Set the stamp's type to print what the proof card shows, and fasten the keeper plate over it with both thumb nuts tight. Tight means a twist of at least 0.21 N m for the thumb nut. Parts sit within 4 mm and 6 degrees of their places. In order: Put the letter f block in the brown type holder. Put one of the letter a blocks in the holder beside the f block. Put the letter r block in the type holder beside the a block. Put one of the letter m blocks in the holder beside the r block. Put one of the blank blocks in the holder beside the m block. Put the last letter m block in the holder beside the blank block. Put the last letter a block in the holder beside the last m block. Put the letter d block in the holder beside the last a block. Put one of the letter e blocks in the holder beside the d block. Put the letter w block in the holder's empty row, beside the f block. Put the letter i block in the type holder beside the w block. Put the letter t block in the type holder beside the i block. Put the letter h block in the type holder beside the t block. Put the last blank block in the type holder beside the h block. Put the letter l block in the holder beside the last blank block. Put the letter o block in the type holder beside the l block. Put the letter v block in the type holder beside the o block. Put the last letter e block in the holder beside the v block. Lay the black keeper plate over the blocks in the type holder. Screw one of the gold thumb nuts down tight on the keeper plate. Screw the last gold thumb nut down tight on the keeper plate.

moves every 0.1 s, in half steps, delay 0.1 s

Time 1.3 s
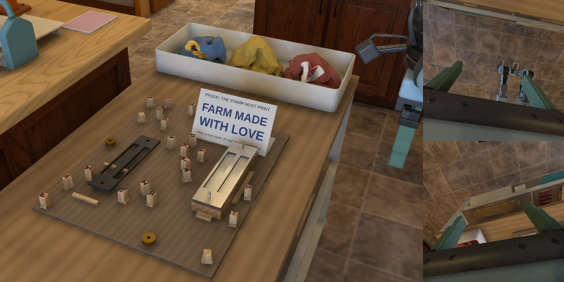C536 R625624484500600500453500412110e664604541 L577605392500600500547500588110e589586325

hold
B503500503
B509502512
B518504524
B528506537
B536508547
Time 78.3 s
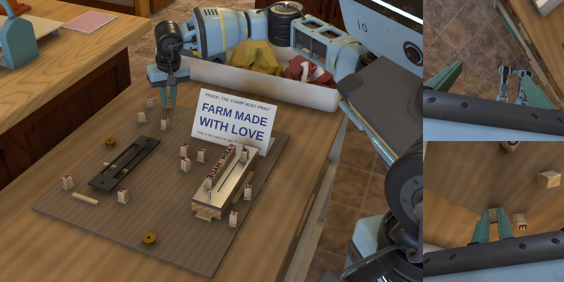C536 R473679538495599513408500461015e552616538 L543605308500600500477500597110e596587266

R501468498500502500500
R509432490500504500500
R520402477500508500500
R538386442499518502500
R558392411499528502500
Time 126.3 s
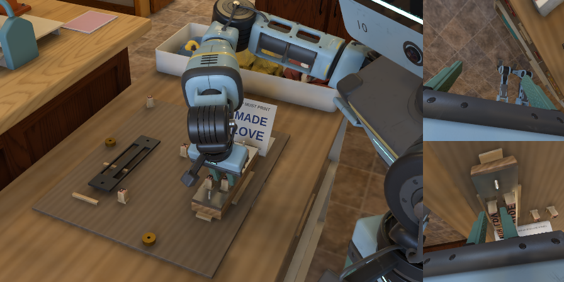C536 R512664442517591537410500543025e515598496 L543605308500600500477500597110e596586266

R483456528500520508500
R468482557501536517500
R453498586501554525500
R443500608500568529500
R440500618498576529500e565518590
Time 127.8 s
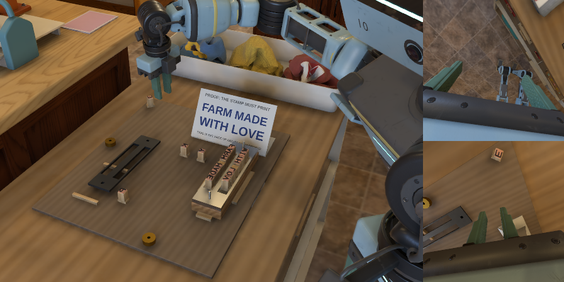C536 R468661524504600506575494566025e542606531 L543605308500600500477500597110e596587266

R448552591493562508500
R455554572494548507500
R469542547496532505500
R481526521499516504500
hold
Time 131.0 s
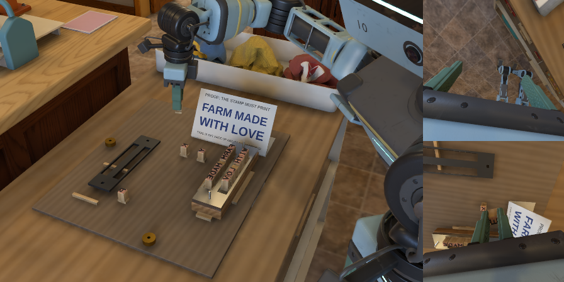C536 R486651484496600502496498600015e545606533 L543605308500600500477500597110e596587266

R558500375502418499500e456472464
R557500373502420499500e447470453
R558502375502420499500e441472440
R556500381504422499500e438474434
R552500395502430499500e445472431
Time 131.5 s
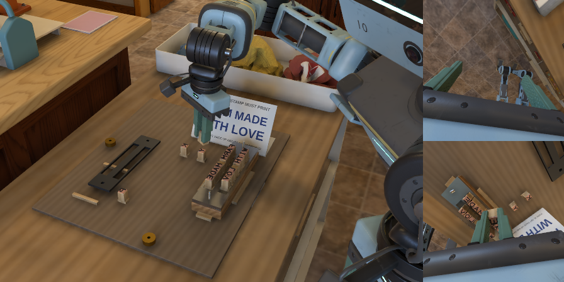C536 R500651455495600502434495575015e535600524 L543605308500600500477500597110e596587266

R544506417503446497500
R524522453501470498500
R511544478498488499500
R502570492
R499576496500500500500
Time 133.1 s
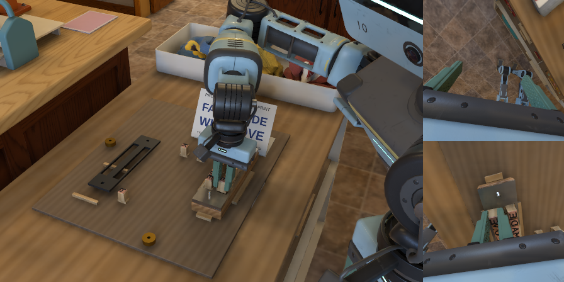C536 R510670438494600502410494542015e524604513 L543605308500600500477500597110e596587266

R504504499
R504504499501500498500e500492500
R500506500498500493500e501498502
R498508501497500491500
R496510499496500493500
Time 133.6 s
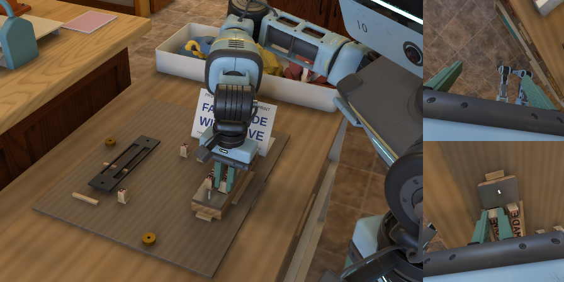C536 R511670438497600502410497542015e524604513 L543605308500600500477500597110e596587266

R498510499497500495500
R498502499
hold
hold
hold
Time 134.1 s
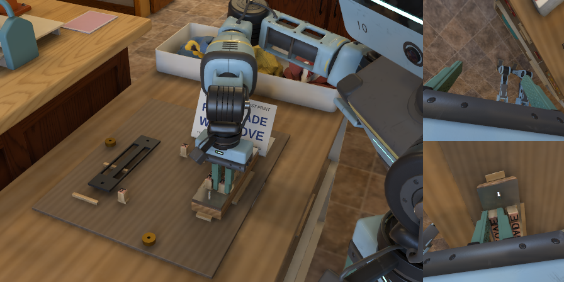C536 R510672438500600500409500542015e524605513 L543605308500600500477500597110e596587266

R500500500500500500515
R500500500500500500510
hold
hold
R500496500
R500482500
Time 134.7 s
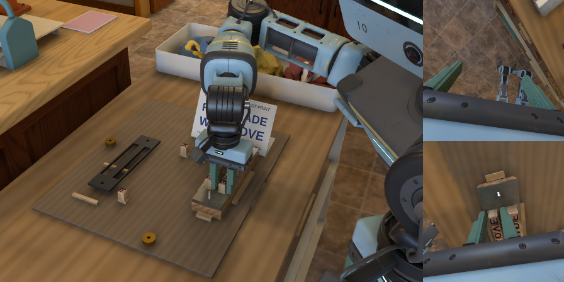C536 R510672438500600500409500542025e524605513 L543605308500600500477500597110e596587266

R498464499
R499442502
R491440508
R467462519
R438488534500500500540e511500514
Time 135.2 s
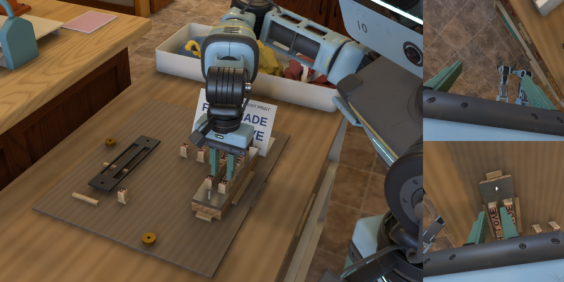C536 R508660439500600500409500542025e526601515 L543605308500600500477500597110e596587266

R411500546500498500540e511500514
R394504556500498500538
R386502560
R384506561
R385520564501498502500
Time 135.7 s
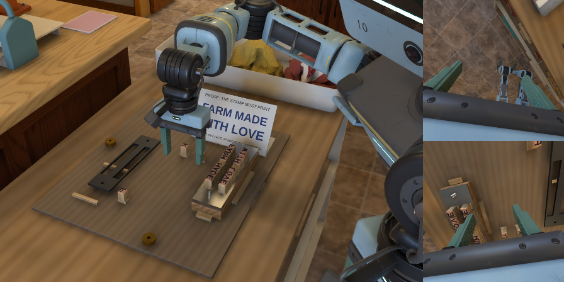C536 R482659454501600500409501542071e527603516 L543605308500600500477500597110e596586266

R386540562
R391564557500498500500
R407572547e468526459
R438556532501498502500
R466532517
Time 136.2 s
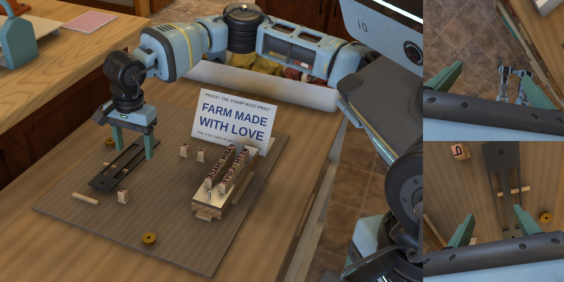C536 R456672468502600499409502541071e521609509 L543605308500600500477500597110e596586266

hold
hold
R500500500
hold
R498504499500502500500
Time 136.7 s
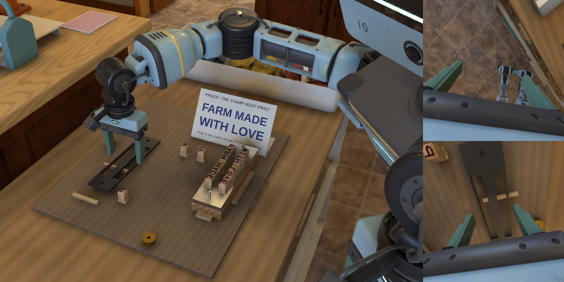C536 R452676470500600500408500540071e519610507 L543605308500600500477500597110e596586266

R496514499500504500500
R494524500500504500500
R498528501
R499524502
R500516500
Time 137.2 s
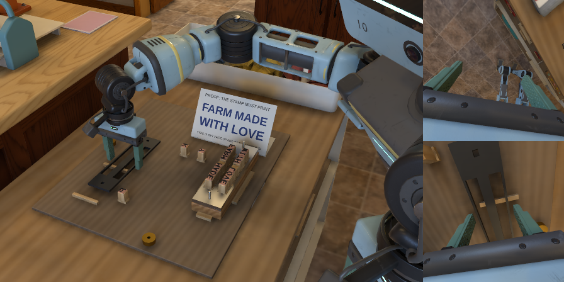C536 R451681470500600500409500542071e518612506 L543605308500600500477500597110e596586266

R500508500500500500477
hold
hold
R500500500
R500498500
R500488500
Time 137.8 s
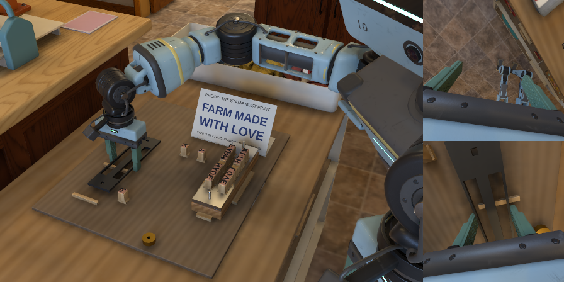C536 R451682470500600500409500542058e518613506 L543605308500600500477500597110e596586266

R502468501
R511436499
R532416491
R566414480
R598434473
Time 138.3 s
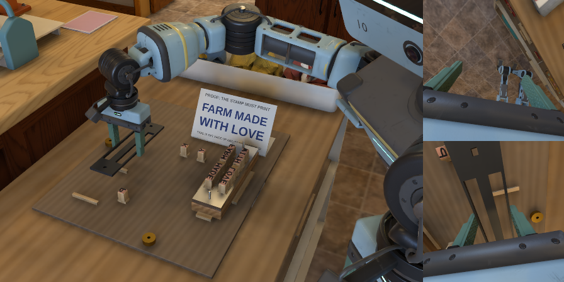C536 R456668469500600500409500542058e521608509 L543605308500600500477500597110e596586266

R614464467e543480551
R621488465e541490546
R625498464e538498541
R625498466499502498500e533504535
R624500468e529500528
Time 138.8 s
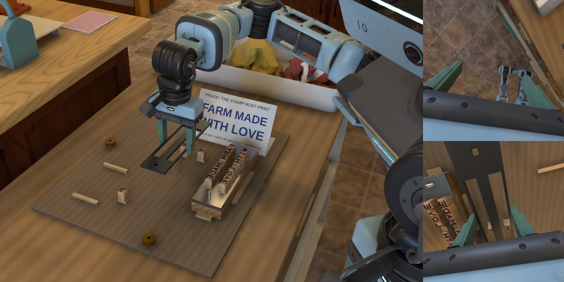C536 R491660459499600500409499542058e534604524 L543605308500600500477500597110e596586266

R614504469
R593518476
R566524482
R534522491
R511514497
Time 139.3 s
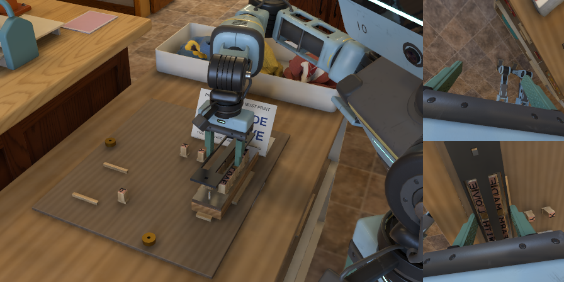C536 R512664453500600500410500543058e537606527 L543605308500600500477500597110e596587266

R502508499
hold
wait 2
R501502502
R501508502
R503510503499498502500
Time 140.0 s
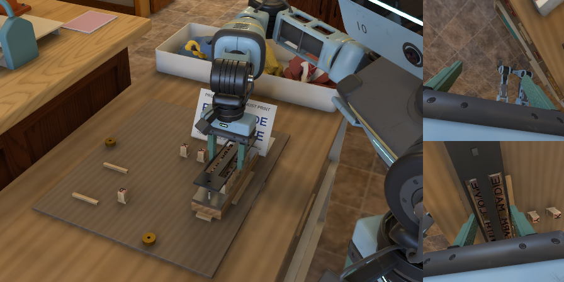C536 R513666454500600500410500543058e537606527 L543605308500600500477500597110e596587266

R502510501
R502512501
R500512500
R500512500
R500512500
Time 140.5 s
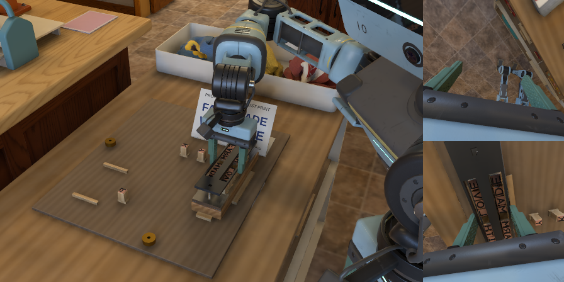C536 R513669454499600500409500542058e537608527 L543605308500600500477500597110e596587266

R500512500
R501510498
R501510498498500499500
R500510500
R500512500
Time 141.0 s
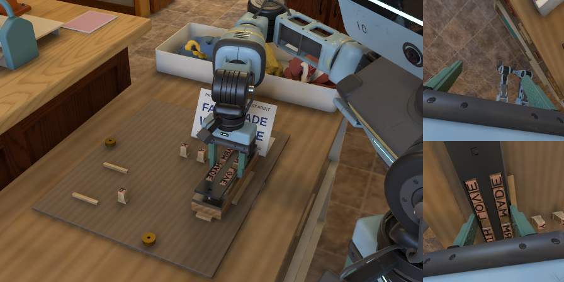C536 R513672454500600499409500542058e537609527 L543605308500600500477500597110e596587266

R500510500
R500510500
hold
hold
R500500500500500500500
hold
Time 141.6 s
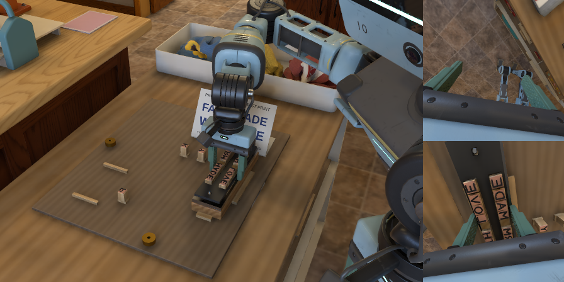C536 R513674454500600500409500542058e537609527 L543605308500600500477500597110e596587266

hold
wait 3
R500500500500500500514
R500500500500500500513
hold
hold
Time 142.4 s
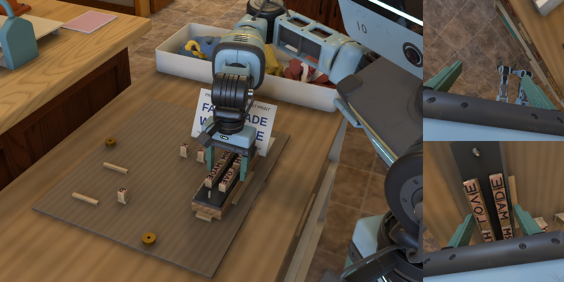C536 R513674454500600499409500542071e536609527 L543605308500600500477500597110e596587266

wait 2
R500486500
R500468500
R501448498
R498438493500494500500
R480456475500478500500
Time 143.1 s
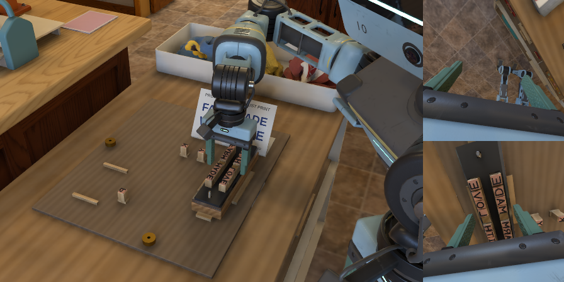C536 R513665453500600499409500542071e537606527 L543605308500600500477500597110e596587266

R459482454500460500469
R435496431500440500500e436482429
R418498411500424500500e428480412
R413502401500418500500e427488395
R411506400500416500500e435500391
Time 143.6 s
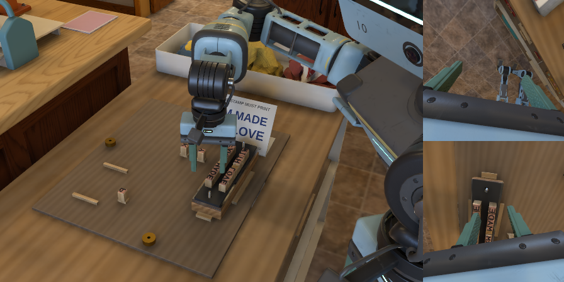C536 R500661439500600499400500499043e524602513 L543605308500600500477500597110e596587266

R411510400499416502500e444504387
R414520403499418502500
R427542418499430502500
R442564437499446502500
R464556466499470502500
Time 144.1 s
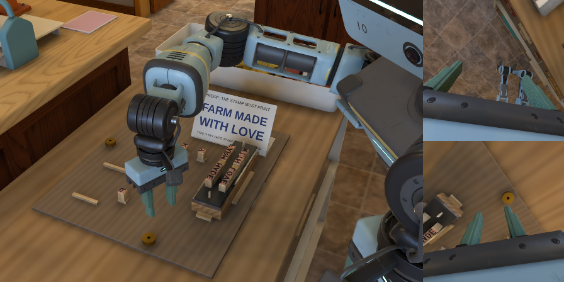C536 R476668412501600500431501428040e509608479 L543605308500600500477500597110e596587266

R486536490499488502500
R498518501
hold
hold
hold
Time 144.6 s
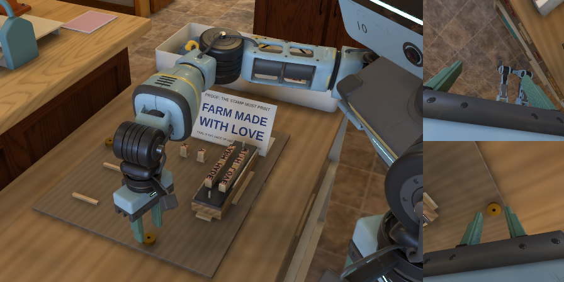C536 R473675409500600500438500422040e508610477 L543605308500600500477500597110e596587266

R500512500
R498524499500502500500
R500528500
R500526500
R500518500
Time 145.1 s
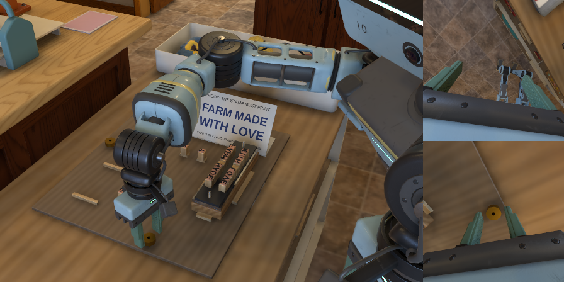C536 R473680409501600500437500422040e508613477 L543605308500600500477500597110e596587266

R500510500500500500476
hold
hold
hold
R502498501500498500500
R507486504500490500500
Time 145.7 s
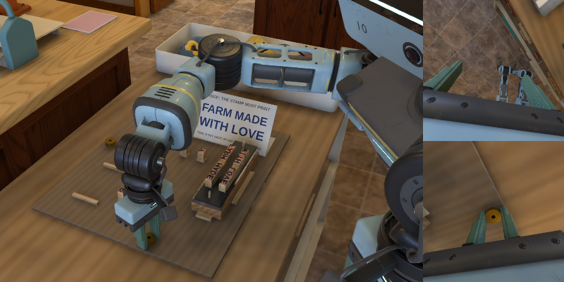C536 R473681409501600500437500422026e508614477 L543605308500600500477500597110e596587266

R514466510500476500500
R532432526500446500500
R551406538500418500500e518452560
R561408547500402500500e524452568
R566430553500394500500e524470566
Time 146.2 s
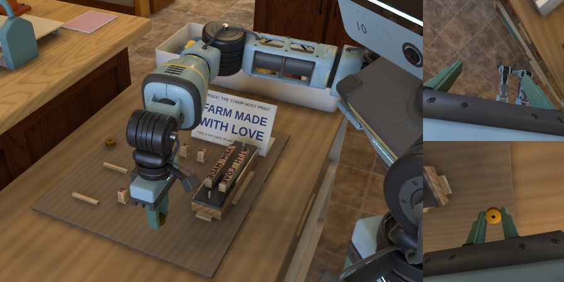C536 R481666416500600500481500402026e511605489 L543605308500600500477500597110e596587266

R567462554501392498500e528488567
R568488552502394499500e526500560
R565498549502398499500e527506558
R560500545501406498500e526508552
R543500532501434498500e519506535
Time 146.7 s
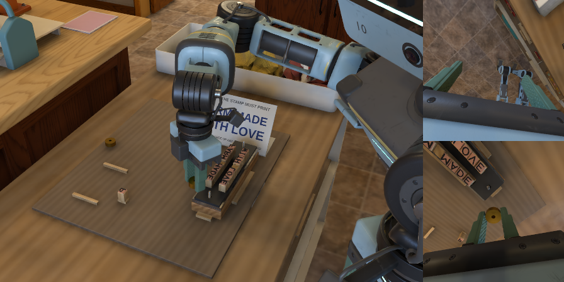C536 R499658429499600500571500429026e519604505 L543605308500600500477500597110e596587266

R524500518501462498500
R508500507500484500500
R502500501500496500500
R500500500
hold
R500502500
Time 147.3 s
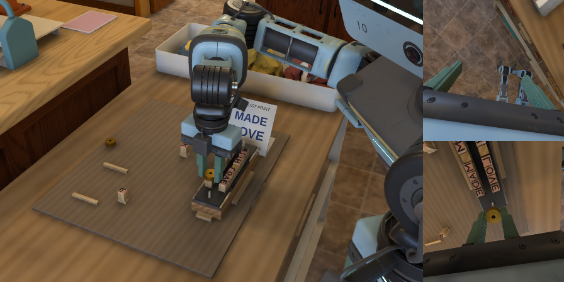C536 R503658433500600500586500450026e520605508 L543605308500600500477500597110e596587266

R498518499
R496534499
R498536499
R500528500
R502516501
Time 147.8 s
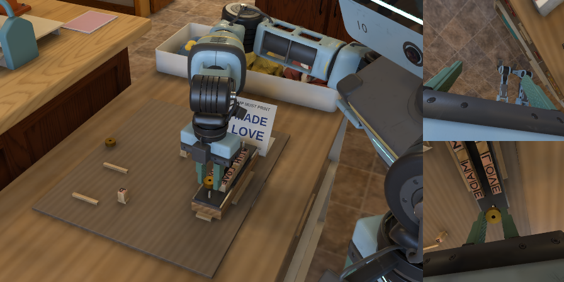C536 R503665433500600500586500450026e520608508 L543605308500600500477500597110e596587266

hold
R500500500
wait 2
R500502500
R499506502
R499510502
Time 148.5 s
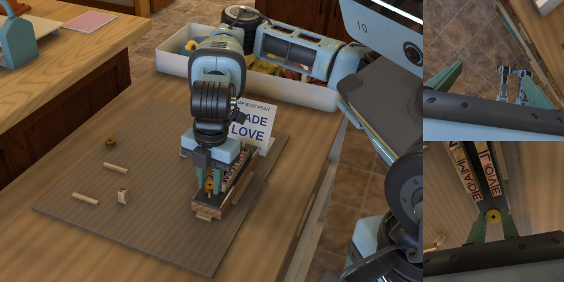C536 R503667433500600500586500449026e520609508 L543605308500600500477500597110e596587266

R500510500
R500510500
R500510500
R500510500
R500510500
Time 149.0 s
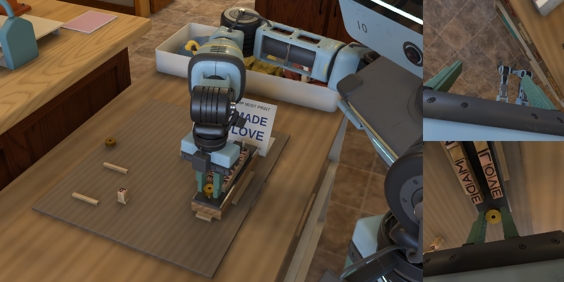C536 R503670433500600500586500449026e520610508 L543605308500600500477500597110e596587266

R500506500
R500502500
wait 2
R500502500500536500500e500494500
R500504500500576500500
R500502500500598500500
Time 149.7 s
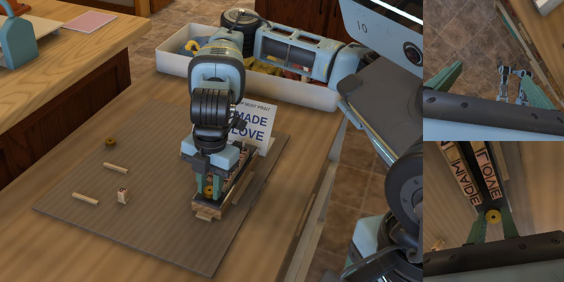C536 R503670433500600500581500441026e520610508 L543605308500600500477500597110e596587266

R500502500500606500500e499496496
R498502499500612500500
R498502499500612500500
R498504499500610500500e500496500
R498504499500610500500
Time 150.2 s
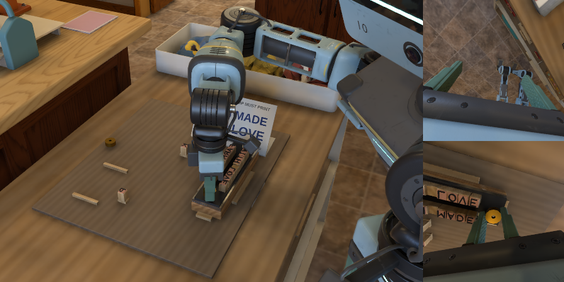C536 R503670433500600500485500401026e520609508 L543605308500600500477500597110e596587266

R498504499500612500500
R498504499500612500500e500496500
R498504499500612500500
R498504499500610500500
R498504499500610500500
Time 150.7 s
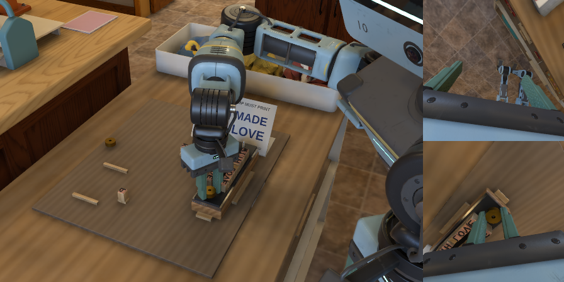C536 R503670433500600500407500464026e520609508 L543605308500600500477500597110e596587266

R498504499500612500500e500494500
R498504499500612500500
R499504498500612500500
R496504499500612500500
R496504499500612500500e499498498
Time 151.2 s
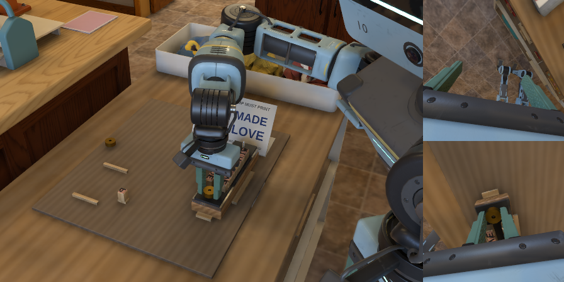C536 R503670433500600500416500554026e520608508 L543605308500600500477500597110e596587266

R496504499500612500500
R496504499499610502500e500496500
R496502499499610502500
R498502499500612500500e500498500
R496502499500612500500
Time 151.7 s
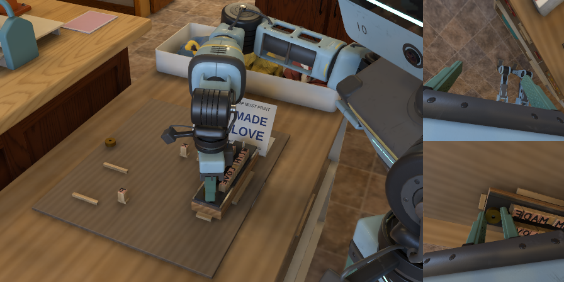C536 R503670433500600500515500599026e520608508 L543605308500600500477500597110e596587266

R496502499500612500500e500494500
R496504499500612500500
R498504499500606500500
R498504499500586500500e499494498
R498504499500560500515
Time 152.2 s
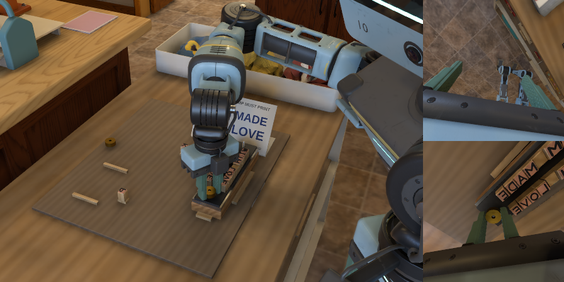C536 R503671433500600500592500540026e520606507 L543605308500600500477500597110e596587266

R498504499500530500508
R498504499500510500500
hold
hold
hold
R500484500500480500500
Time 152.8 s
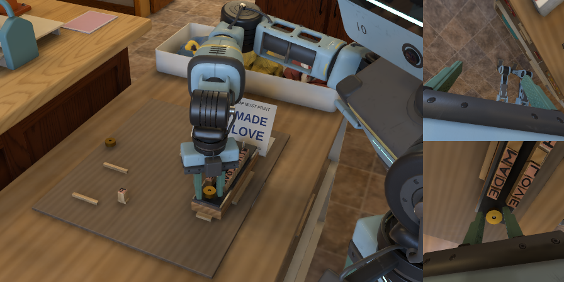C536 R503671433500600500598500520034e520606507 L543605308500600500477500597110e596587266

R499470502500456500500
R499476502500426500500
R500492500500400500500
R500500500500390500500e500502500
R500500500500388500500
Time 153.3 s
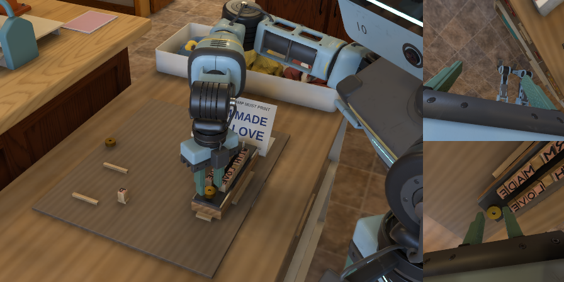C536 R503667433500600500574500567034e520606508 L543605308500600500477500597110e596587266

R500500500500386500500
R500502500500386500500e499502498
R500500500500386500500
R501500498500388500500
R500502500500388500500e501504504
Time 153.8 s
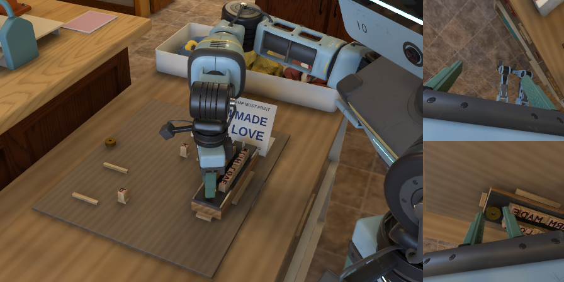C536 R503667433500600500467500594034e520607508 L543605308500600500477500597110e596587266

R500500500500388500500
R500498500500386500500
R501500498500386500500e499502498
R500502500498388499500
R500500500498388499500
